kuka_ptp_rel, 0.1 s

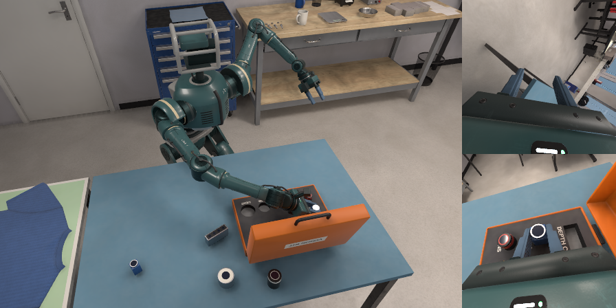R joints 83 16 -86 37 -53 44 -54, 731 -57 865, 45 69 -57, 83 -55 0, 29. L joints 34 132 -60 121 132 -17 -114, 356 523 918, 70 0 -71, 71 -1 70, 60. Torso joints 267. Base. Camera 1025 -789 1857, -52 51 -69, 71 70 -3

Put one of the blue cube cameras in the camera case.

R: PTP_REL {A1 -0.04, A2 -0.03, A3 0.02, A4 -0.03, A5 0.01, A6 -0.03, A7 -0.06}
R: GRIP(44.3)
